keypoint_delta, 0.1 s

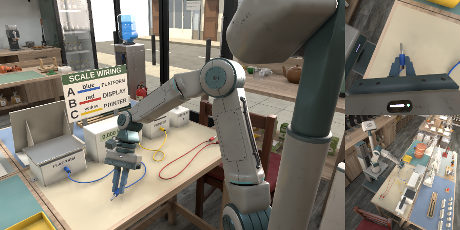R -178 531 658, -16 87 -47, -95 0 32, 13. Base. Camera 568, 0 38 93, 100 0 0

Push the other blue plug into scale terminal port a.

R503481508478498505504498499 B500500500
